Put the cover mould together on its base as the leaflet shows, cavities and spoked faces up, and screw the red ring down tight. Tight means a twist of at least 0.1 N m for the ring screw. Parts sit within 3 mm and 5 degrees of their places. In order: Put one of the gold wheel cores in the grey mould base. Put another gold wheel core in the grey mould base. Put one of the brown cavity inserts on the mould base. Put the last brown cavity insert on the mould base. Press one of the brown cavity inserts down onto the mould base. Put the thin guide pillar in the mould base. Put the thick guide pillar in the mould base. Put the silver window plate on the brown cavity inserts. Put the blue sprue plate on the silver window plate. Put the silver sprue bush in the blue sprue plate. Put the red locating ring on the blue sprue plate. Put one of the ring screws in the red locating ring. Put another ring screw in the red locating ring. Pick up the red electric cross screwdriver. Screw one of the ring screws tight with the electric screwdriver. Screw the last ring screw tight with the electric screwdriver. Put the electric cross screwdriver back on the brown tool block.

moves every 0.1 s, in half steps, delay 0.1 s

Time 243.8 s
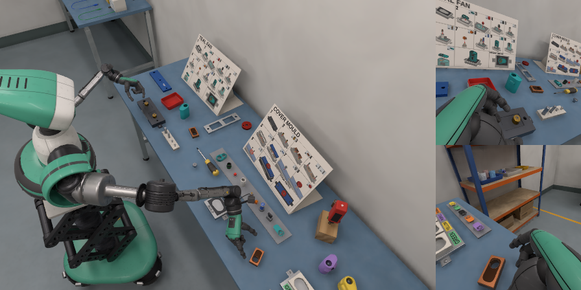C551 R536793359559574467451500413062t515494624i515599626m506544574r490540566l479539559e457712369 L392776556537557427411500455030t515484625i516422625m506456574r490460566l478461560e306772516

R465490487502522502500t500512500i500489500e493502473
R452488483502528504500t500503500i500498500e494512462
R441484478505534506500t500509500i500492500m500500498r500500498l500500499e491514453
R439484476505538506500t500501500i500501500m499500500r500500499l500500501e489514455
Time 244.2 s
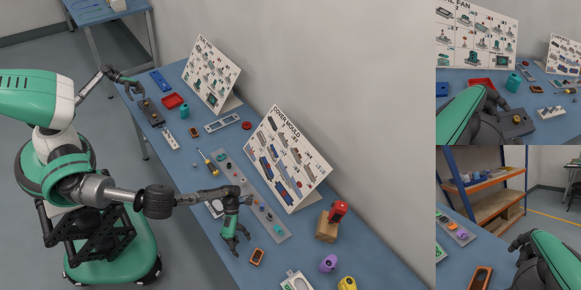C551 R527791356551576460438500422047t515505624i515590626m506544574r490540566l479539559e457713364 L392776556537557427411500455030t515484625i516422625m506456574r490460566l478461560e306771516

R438484478504540504500t500507500i500494500m500500499l501500500e490512459
R438486482504540504500t500499500i500501500m500500501r500500501l501500501
R438486486504540504500
R439488488504540504500
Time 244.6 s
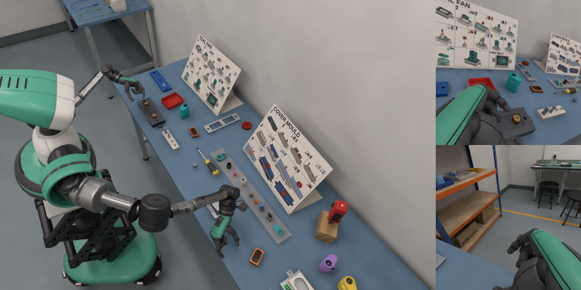C551 R514788352537579451419501442040t515509625i515585626m506544574r490540566l479539559e454715356 L392776556537557427411500455030t515484625i516422625m506456574r490460566l478461560e306772516

R439490492504542504500
R441492496504542504500t500499500
R444492502506540503500
R444492506506540503500e492496481
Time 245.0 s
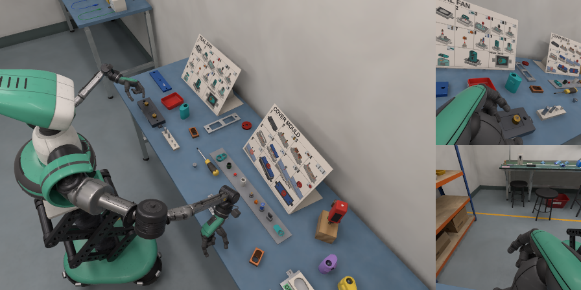C551 R501786351520581445406501467042t515508625i515586626m506544574r490540566l479539560e452715350 L392776556537557427411500455030t515484625i516422625m506456574r490460566l478461560e306772516

R447494509506540503500e492496483
R451494511504542502500e492496485
R453496515504542502500
R455496517504540502500
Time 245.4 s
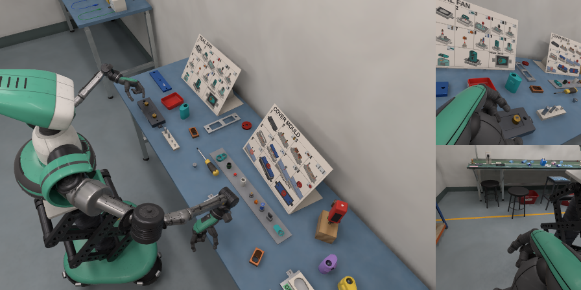C551 R489785354502584445400501498042t515507625i515586626m506544574r490540566l479539560e450714345 L392776556537557427411500455030t515484625i516422625m506456574r490460566l478461560e306772516

R460496518506540501500
R462496522506540499500
R466496523504540500500
R468496525504540500500
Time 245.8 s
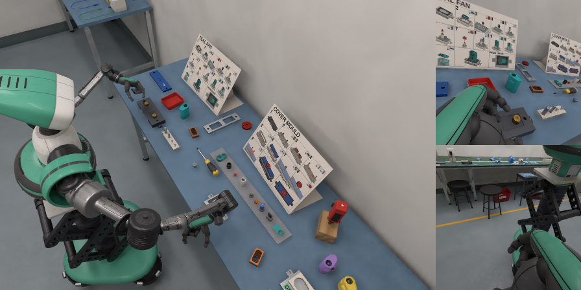C551 R481784359487585449403500525042t515507625i515586626m506544574r490540566l479539560e448715341 L392776556537557427411500455030t515484625i516422625m506456574r490460566l478461560e306772516

R475496527504542500500
R477496526504540500500
R481496528504540500500
R485498530504540500500
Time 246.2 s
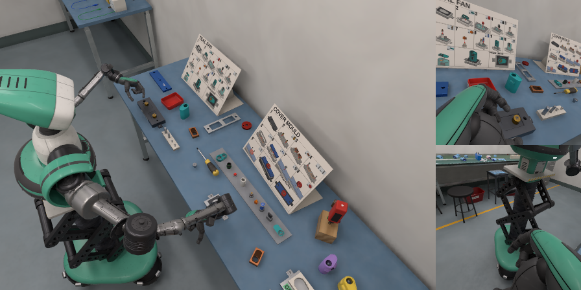C551 R476784364476586456412500548042t515507625i515586626m506544574r490540566l479539560e446716339 L392776556537557427411500455030t515484625i516422625m506456574r490460566l478461560e306772516

R489498529504540498500
R493498529504540498500
R495498529502540498500
R499498528502540500500
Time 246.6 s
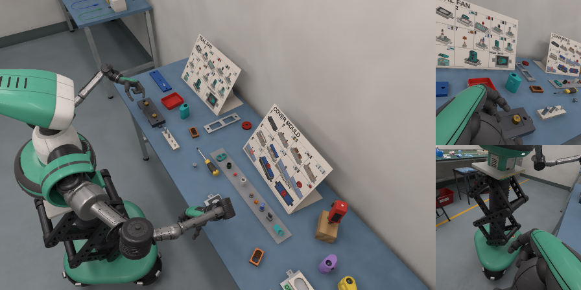C551 R474783371465588467432500573042t515507625i515586626m506544574r490540566l479539560e443716334 L392776556537557427411500455030t515484625i516422625m506456574r490460566l478461560e306772516

R501498526502540500500
R503498526502540500500
R504498524502538498500
R506498521502534498500
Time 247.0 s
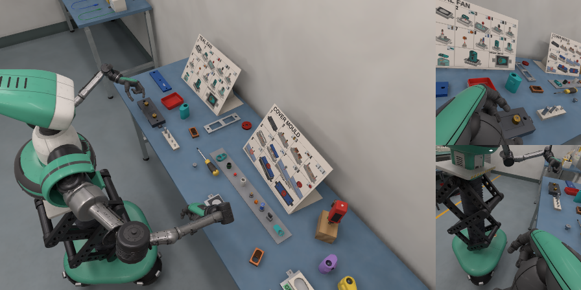C551 R475783377457588478454500589042t515507625i515586626m506544574r490540566l479539560e441717331 L392776556537557427411500455030t515484625i516422625m506456574r490460566l478461560e306772516

R506498520502528498500
R504500516500524500500
R503500512500518500500
R503500510502514500500
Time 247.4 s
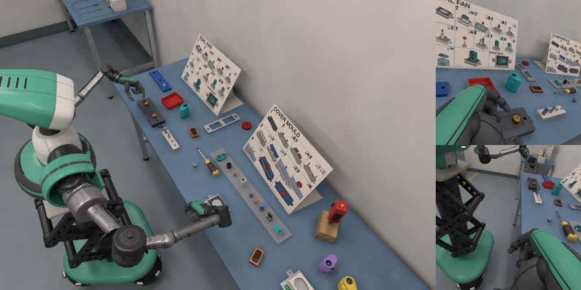C551 R475783380455588485469500595042t515507625i515586626m506544574r490540566l479539560e439717330 L392776556537557427411500455030t515484625i516422625m506456574r490460566l478461560e306772516

hold
R500498500500504500500
hold
hold
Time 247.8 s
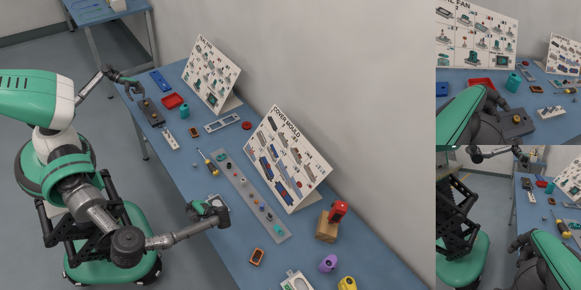C551 R476783381454588488474500597042t515507625i515586626m506544574r490540566l479539560e438717329 L392776556537557427411500455030t515484625i516422625m506456574r490460566l478461560e306772516

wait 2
R500502502
Re498510500
hold
R498500498e498518498
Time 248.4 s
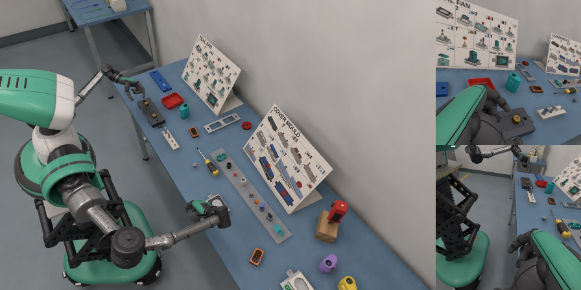C551 R476783382454588488474500597042t515507625i515586626m506544574r490540566l479539560e438718329 L392776556537557427411500455030t515484625i516422625m506456574r490460566l478461560e306771516

Re498518498
R498502500
R500500502502500500500e496516498
Re496520498
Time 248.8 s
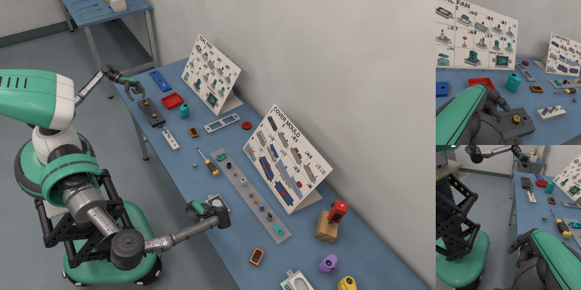C551 R476783381454588488474500597042t515507625i515586626m506544574r490540566l479539560e437721328 L392776556537557427411500455030t515484625i516422625m506456574r490460566l478461560e306771516

hold
Re496518498
hold
Re494524499
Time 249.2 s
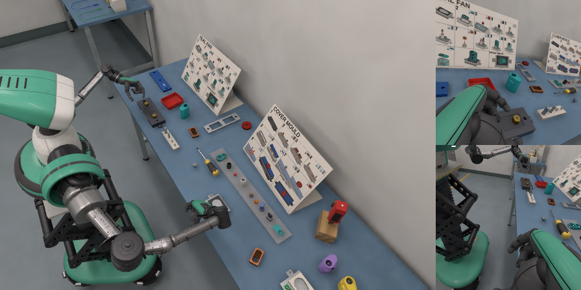C551 R476783381454588488474500597042t515507625i515586626m506544574r490540566l479539560e437725328 L392776556537557427411500455030t515484625i516422625m506456574r490460566l478461560e306772516

R500498500e492526499
Re490530499
Re492528501
Re494528503
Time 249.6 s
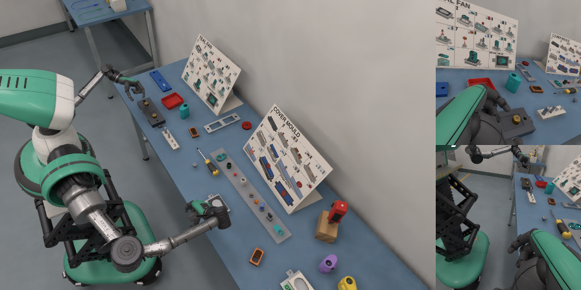C551 R476783381455588488474500596042t515507625i515586626m506544574r490540566l479539560e435729328 L392776556537557427411500455030t515484625i516422625m506456574r490460566l478461560e306771516

Re492534505
R502498500e491540507
R502498498500502500500e489548509
Re489554515
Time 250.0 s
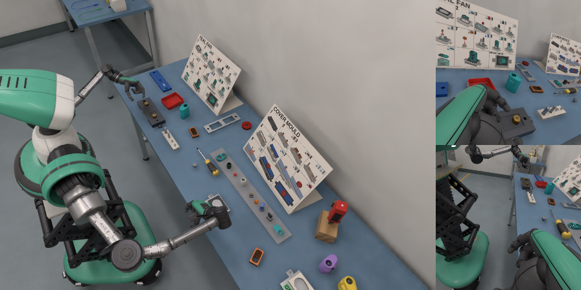C551 R476783382455588488473500596042t515507625i515586626m506544574r490540566l479539560e434736329 L392776556537557427411500455030t515484625i516422625m506456574r490460566l478461560e306771516

Re488558521
R500500500e490550523
Re495530515
hold
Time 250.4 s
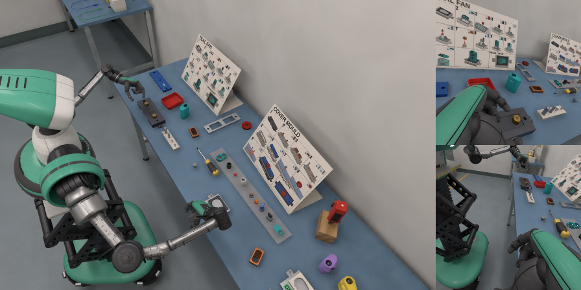C551 R476783381454588488474499597042t515507625i515586626m506544574r490540566l479539560e432746332 L392776556537557427411500455030t515484625i516422625m506456574r490460566l478461560e306771516

hold
hold
hold
R504498502500506500500
R508500503500514500500e499488490
